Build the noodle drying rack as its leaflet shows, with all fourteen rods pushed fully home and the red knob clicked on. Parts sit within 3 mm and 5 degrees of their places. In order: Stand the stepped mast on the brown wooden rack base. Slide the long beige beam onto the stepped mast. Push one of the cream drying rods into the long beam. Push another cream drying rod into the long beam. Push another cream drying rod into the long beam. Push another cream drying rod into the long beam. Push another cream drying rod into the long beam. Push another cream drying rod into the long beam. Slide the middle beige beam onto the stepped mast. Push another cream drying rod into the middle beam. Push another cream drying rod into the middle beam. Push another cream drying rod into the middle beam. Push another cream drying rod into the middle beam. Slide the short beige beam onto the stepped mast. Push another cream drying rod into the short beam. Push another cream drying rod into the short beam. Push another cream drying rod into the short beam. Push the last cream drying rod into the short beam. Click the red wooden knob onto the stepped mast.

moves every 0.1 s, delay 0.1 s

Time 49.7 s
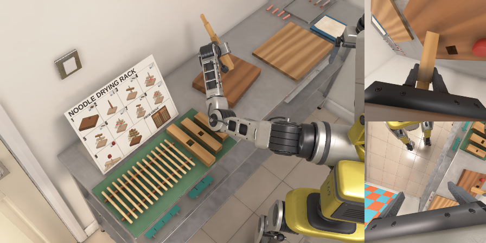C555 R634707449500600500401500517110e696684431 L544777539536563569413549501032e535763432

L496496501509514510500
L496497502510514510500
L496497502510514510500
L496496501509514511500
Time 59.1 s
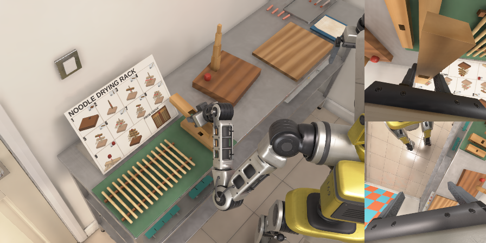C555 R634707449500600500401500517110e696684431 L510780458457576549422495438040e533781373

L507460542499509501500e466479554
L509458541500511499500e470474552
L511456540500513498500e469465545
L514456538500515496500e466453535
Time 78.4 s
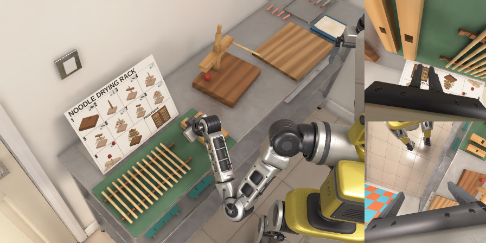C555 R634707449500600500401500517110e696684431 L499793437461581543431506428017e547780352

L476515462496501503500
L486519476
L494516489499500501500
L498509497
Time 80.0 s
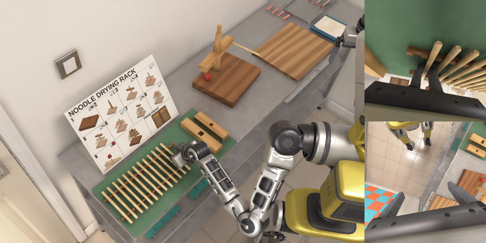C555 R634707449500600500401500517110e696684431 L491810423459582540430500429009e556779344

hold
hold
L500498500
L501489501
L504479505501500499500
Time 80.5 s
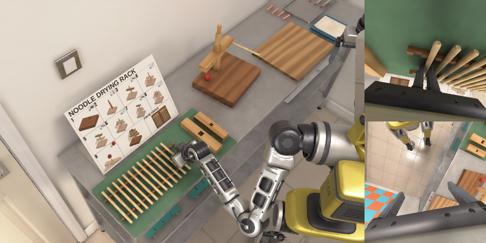C555 R634707449500600500401500517110e696684431 L491808423459582540430500429009e555779344

L513473517503499497500
L522473530505498496500
L529477538506497495500
L532481541507497494500
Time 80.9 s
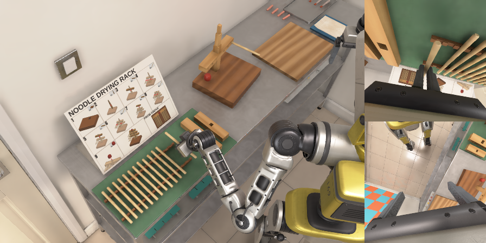C555 R634707449500600500401500517110e696684431 L498799432462581544431506428009e552780348

L532483542507497494500
L532483543508497494500
L532483543508497494500
L532484542507498494500
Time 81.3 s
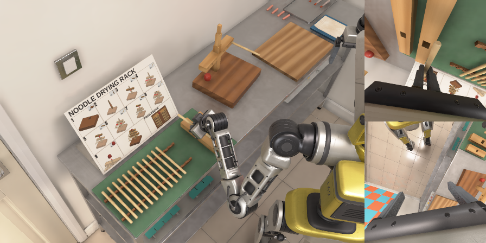C555 R634707449500600500401500517110e696684431 L512791450466579551436520426009e550787363

L532485542507498494500
L533487543507498494500
L533488544506498495500
L533488545506498495500
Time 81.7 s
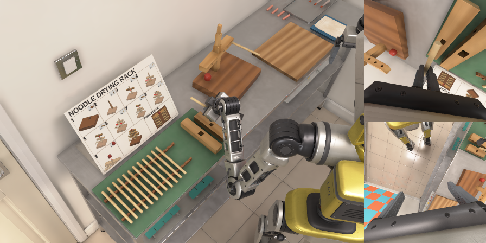C555 R634707449500600500401500517110e696684431 L526785468471577557441533426009e551790381

L533489545505498496500
L533491544504499497500
L532494545504499497500
L532497545504499497500
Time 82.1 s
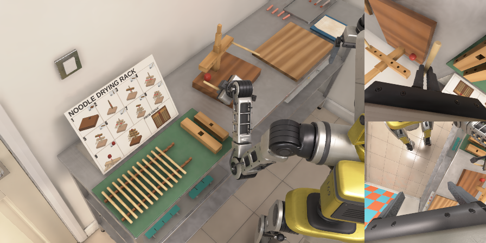C555 R634707449500600500401500517110e696684431 L539781487473574561445541427009e556790400

L532499545503499498500e515493533
L532500544502500498500
L533501543502500498500
L533502544502500498500
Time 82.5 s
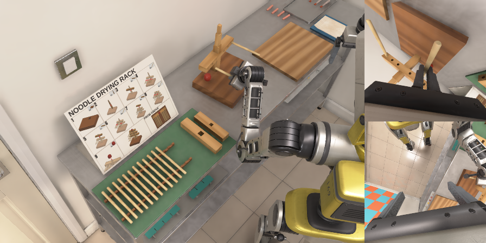C555 R634707449500600500401500517110e696684431 L553780507475573563448545428009e563787415

L532502545503500499500
L530501546503500499500
L529501546502500498500
L527500543502500498500
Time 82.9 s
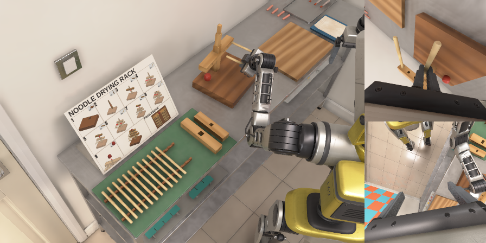C555 R634707449500600500401500517110e696684431 L568781529476571566449548429009e574779431

L513500534
L498501523501500499500
L491501512
L494501505
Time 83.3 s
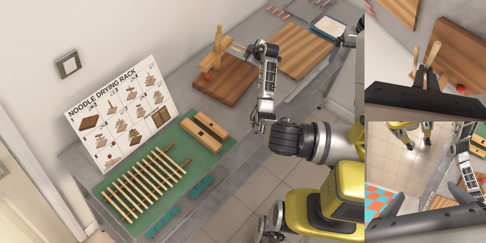C555 R634707449500600500401500517110e696684431 L571781539476571566450550429009e576773437

L498501501
hold
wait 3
L499501500
L497501500
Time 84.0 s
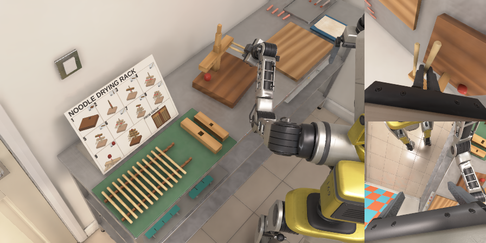C555 R634707449500600500401500517110e696684431 L570781540477571567450550429009e576773438

L495501500500499500500
L495500501
L495500503
L495499504
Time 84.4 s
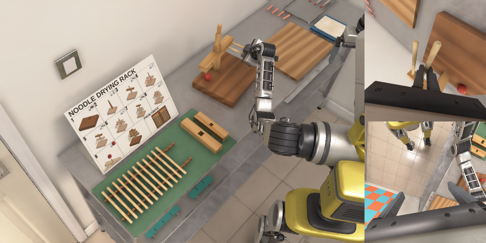C555 R634707449500600500401500517110e696684431 L568781540476571566451550429009e575773438

L495499503
L495500503
L496501503500499500500
L496500503
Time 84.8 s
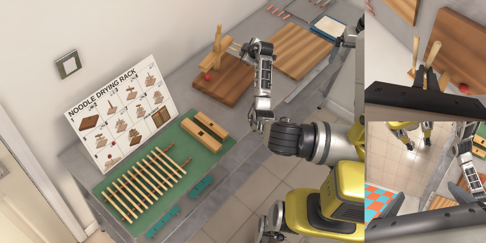C555 R634707449500600500401500517110e696684431 L566781542476571566451550429009e574771439

L496500503
L495500504
L495500504500499500500
L496500503
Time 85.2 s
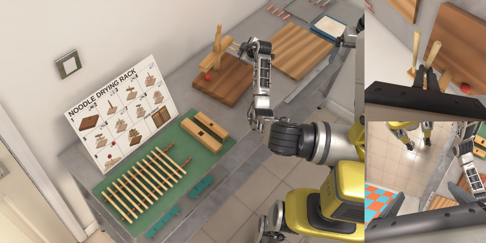C555 R634707449500600500401500517110e696684431 L564781543476571566451550428009e574770440

L496501503
L496500502
hold
L498501500500500501500
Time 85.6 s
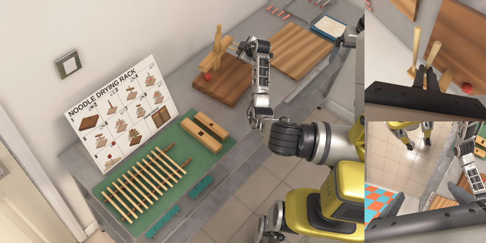C555 R634707449500600500401500517110e696684431 L563781544475571566452550428009e573770441

L499501499
L500501499501500501500
L500501499
hold
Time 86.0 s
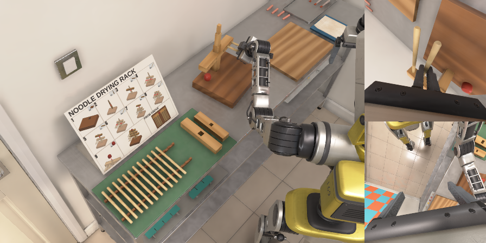C555 R634707449500600500401500517110e696684431 L563781544475570567451550429009e573770440

hold
L500501499500500500514
L500501499500500500510
hold
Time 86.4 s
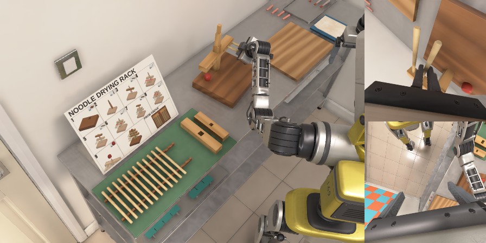C555 R634707449500600500401500517110e696684431 L563781543475570567451550429023e573771440

hold
L499496498
L495488493
L488483484499500501500e489503496
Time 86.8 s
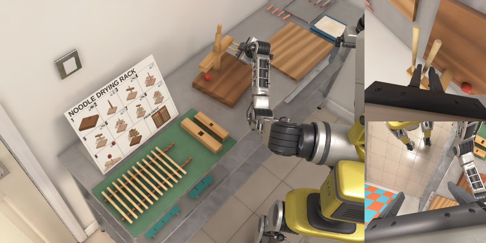C555 R634707449500600500401500517110e696684431 L563780543475570567451550429019e573771440

L478485471497501502500
L472491461496502503500
L469498456496502503500
L469502454495501504500
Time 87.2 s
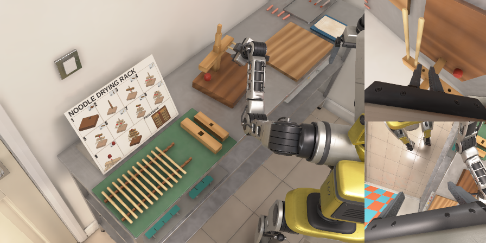C555 R634707449500600500401500517110e696684431 L553775530474571565448546428019e565777432

L469504453495501504500
L468504453495502504500
L467505453494502503500
L468506452494502503500
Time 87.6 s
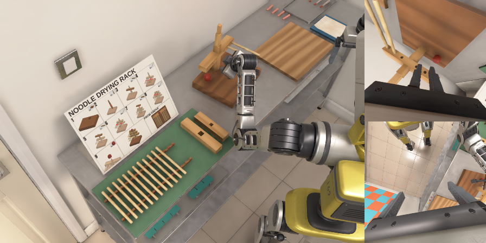C555 R634707449500600500401500517110e696684431 L540776510471574561444538427019e556783420

L470507451495502504500e478510464
L472508451495502504503e480509461
L472509452495501504500e484507460
L472510452495501504495
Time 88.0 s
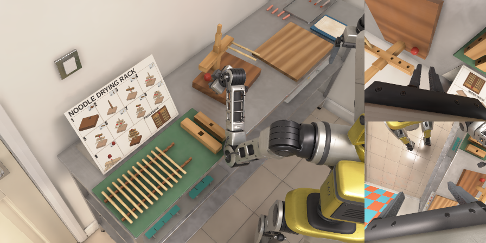C555 R634707449500600500401500517110e696684431 L529779492470576557440531426022e549786408

L473512452495502503500
L473513452495502503500
L471513452495501504500
L470512452495501504500
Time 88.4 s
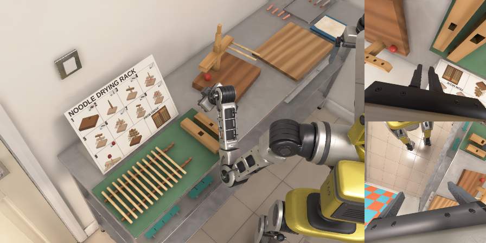C555 R634707449500600500401500517110e696684431 L517783471467578553437523426017e545788390

L471513452495502503500
L472513453495502504500
L472513453495501504500
L472512453495501504500
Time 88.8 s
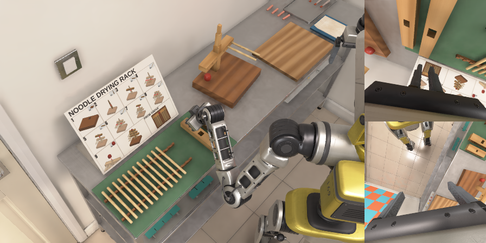C555 R634707449500600500401500517110e696684431 L505789451464580548433514427017e546787370

L472512454495502504500
L473512455495502503500
L474513454495501503500
L478515459496501503500
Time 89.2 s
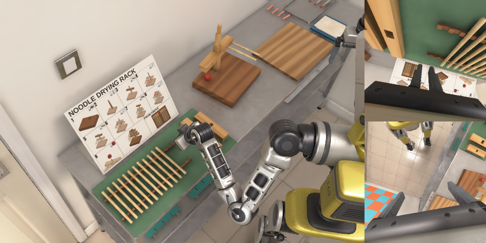C555 R634707449500600500401500517110e696684431 L491794429461581543431505428017e551782351

L486519474497501502500
L493518488
L498511496499500501500
hold
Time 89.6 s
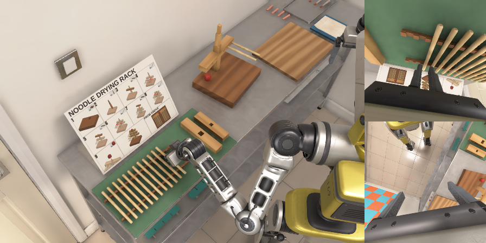C555 R634707449500600500401500517110e696684431 L486801419460582541430501429017e554780347

hold
hold
L500509500
L500517500
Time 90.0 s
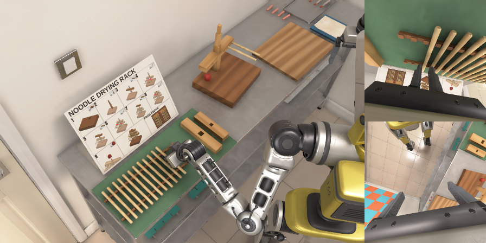C555 R634707449500600500401500517110e696684431 L486802419459582540430500429017e556781347

L501519499
L502516500
L501510500
hold
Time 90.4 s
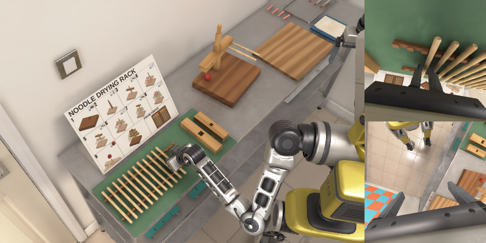C555 R634707449500600500401500517110e696684431 L486809419459582540430500429017e558782347

hold
L500500500500500500483
hold
hold
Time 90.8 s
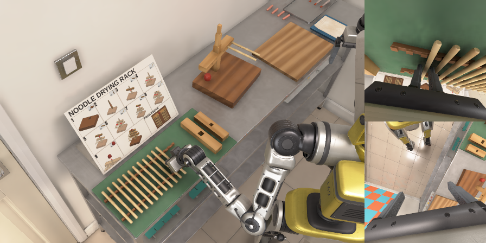C555 R634707449500600500401500517110e696684431 L486810419459582540430500429012e559782347

hold
L501498500
L502488501500500499500
L504478505501499498500
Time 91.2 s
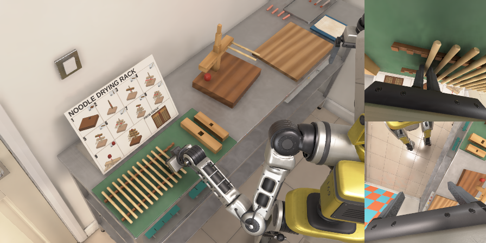C555 R634707449500600500401500517110e696684431 L487809419459582540430500429009e559782347

L515476519501499496500
L527480534501498493500
L534485542500498491500
L536488545501498490500
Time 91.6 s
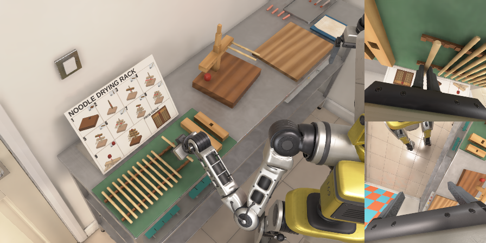C555 R634707449500600500401500517110e696684431 L495800428464584540432506427009e554783352

L536488545501498491500
L536488546502498492500
L536488545503498493500
L536488545504498493500
